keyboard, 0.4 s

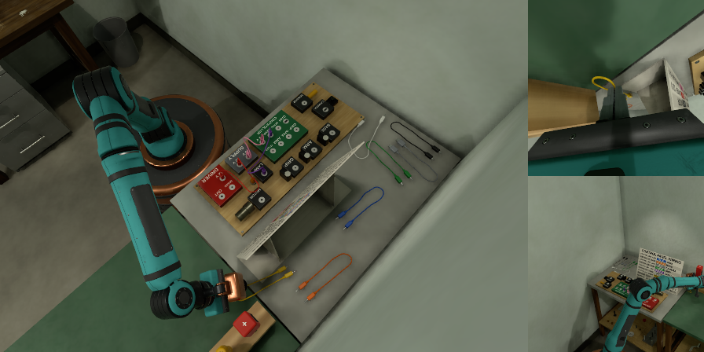R -140 988 114, 60 77 21, -20 -10 97, 1. Camera 1019, -6 90 43, 100 7 0

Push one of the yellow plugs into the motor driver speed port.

> a25 r6 s18 k2 e3 x1
